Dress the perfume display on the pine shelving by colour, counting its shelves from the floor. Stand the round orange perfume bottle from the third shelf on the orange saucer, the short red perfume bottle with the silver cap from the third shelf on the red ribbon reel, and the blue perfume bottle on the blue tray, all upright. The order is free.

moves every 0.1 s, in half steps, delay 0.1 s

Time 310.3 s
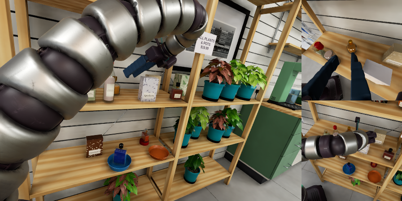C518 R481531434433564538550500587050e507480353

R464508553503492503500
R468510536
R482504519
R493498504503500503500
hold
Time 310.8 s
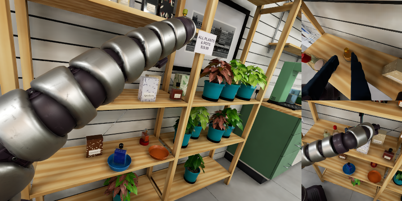C518 R474533446430564534544501590050e508492367

R499498499
hold
hold
R496498498
hold
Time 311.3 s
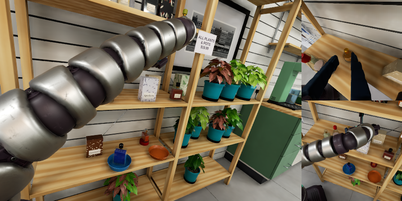C518 R474533446430563534544500590050e508491366

R499498499
hold
hold
R481504503
R467514508
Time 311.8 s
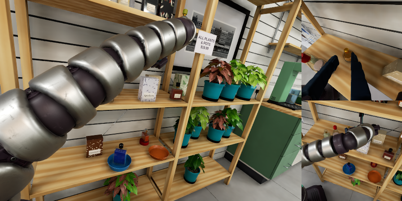C518 R473534446430563534544500590050e508491366

R449522515
R442526519
R441524518
R452518515
R467512511
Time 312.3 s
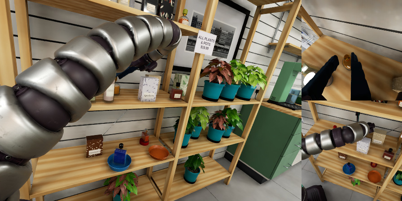C518 R460540451429562534544500590050e499489369

R477508507
R487502501
R492498497501500499460
R495496494501500499460
R496496493500500500460
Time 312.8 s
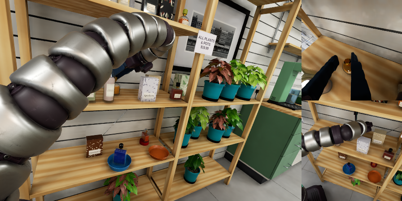C518 R456543452430562534544500590045e494488370

R498494494499500499462
R499496499
hold
R500494497
R502482496
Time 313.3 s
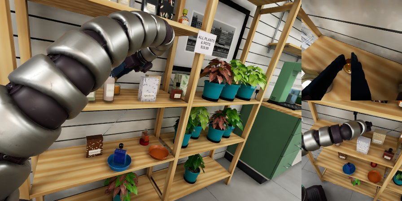C518 R455543452430563534544500590023e494487370

R503470495
R507464493
R512468492501500501500
R509480495
hold
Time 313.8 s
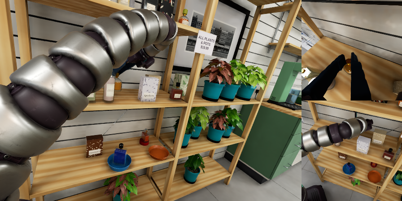C518 R458536451430563534544500590023e495486368

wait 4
R500496497
hold
hold
R499494496
hold
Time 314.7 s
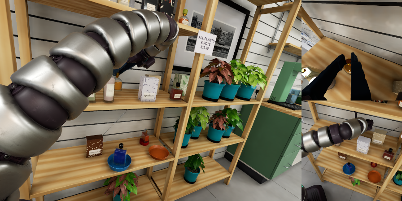C518 R458536451430563534544500590023e496486368

hold
R515490487
R533482471500502500500
R553478448500506500500
R564480433499510499500
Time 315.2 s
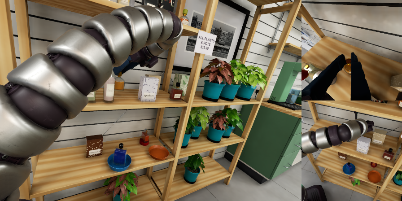C518 R463534447430562536545500589023e497484365

R573484422499512499500
R576490420497512497500
R580498421497512497500
R584500426497512497500
R588508433496514498500
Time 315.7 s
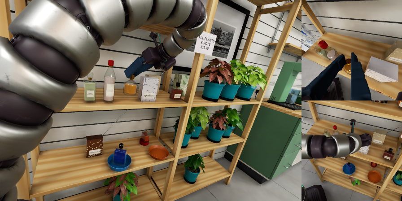C518 R483532426435562545556499583023e503474344

R594516443496514498500
R596532455497516497500
R590550472497518497500
R580568491497518497500
R572580506499518499500
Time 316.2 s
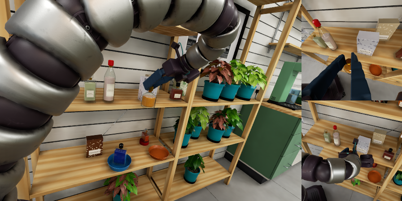C518 R509544414444563554569500573023e516478330

R561588518500518500500
R558590526499520499500
R553588530499520499500
R550590533499518499500
R549592537499518499500
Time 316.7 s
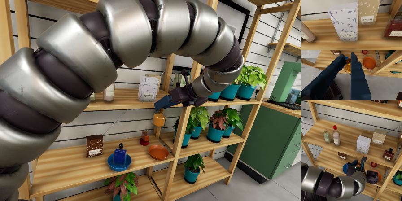C518 R523566420451562561578501562023e525490333

R547590541500518497500
R546592542500520497500
R544590544499520499500
R541588546497518497500
R541590546499518499500
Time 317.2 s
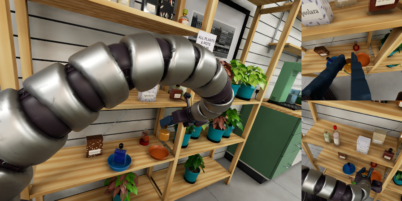C518 R535592432461562568587501550023e532508341

R540590548500520497500
R535590549500520497500e510572545
R528586553499516499500e507574550
R521582551500514500500
R513560548500512497500
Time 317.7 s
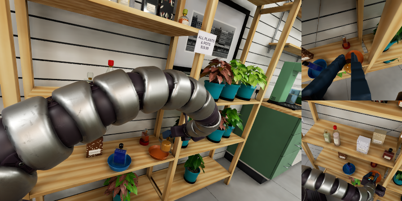C518 R545617445470563572593501538023e536529353

R502542536500510497500
R496516520
R495504507
R499496501
hold
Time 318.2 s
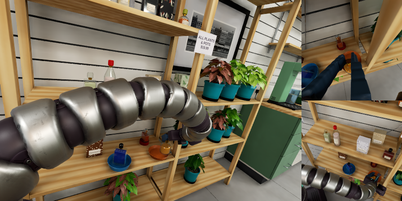C518 R546625452475563574595500533023e534538359

hold
hold
R490500516
R481506533
R473518548
R471526555
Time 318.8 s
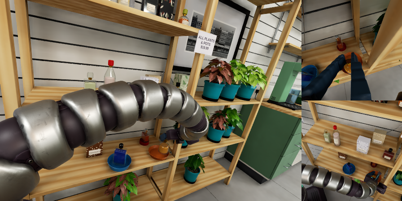C518 R543628458474563573594500533023e532542365

R475536544
R481542524
R492532509
R496520504
R499506501
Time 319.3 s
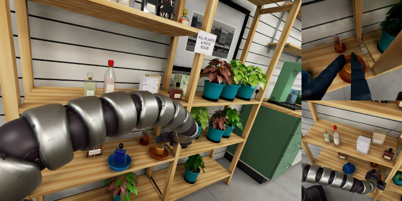C518 R539638465475563573595500533023e530551370

R497498500
hold
hold
R499498499500500500527
hold
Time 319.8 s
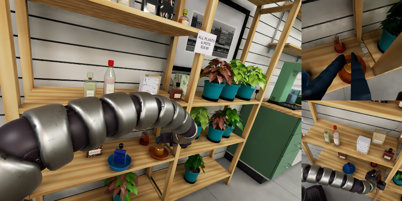C518 R539639465475563573595500532023e529553370

hold
hold
hold
hold
R497496497
R503494492
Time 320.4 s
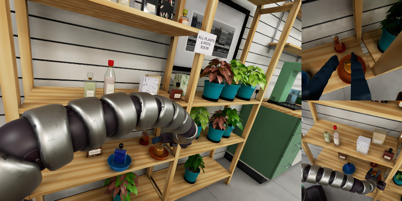C518 R539639465475563574595500532050e529553370

R511492485
R518484466
R520476447500500500520
R526472429
R529474415
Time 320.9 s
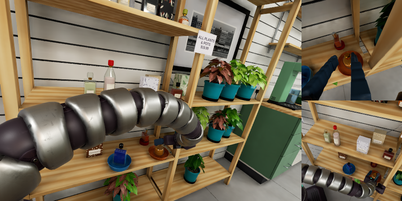C518 R544636456476563574595499532057e532549365

R533476407
R530478407
R531478411
R528482417
R521486433
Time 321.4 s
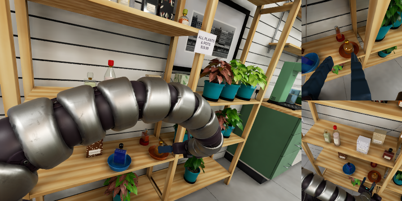C518 R553630430476562574595499531070e541538344

R516488454
R507492475
R502494490
hold
hold
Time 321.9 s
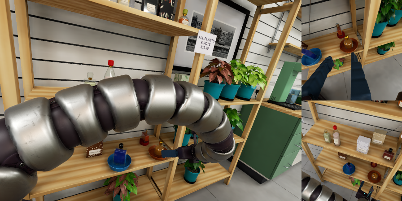C518 R555629424475563574595500532070e543537339

hold
hold
hold
hold
hold
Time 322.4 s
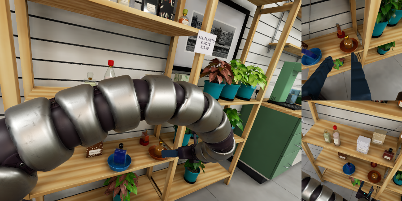C518 R555629424475563574595500532070e543537339

hold
hold
hold
hold
hold
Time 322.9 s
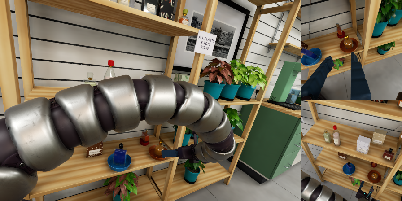C518 R555629424475563574595500532070e543537339

done
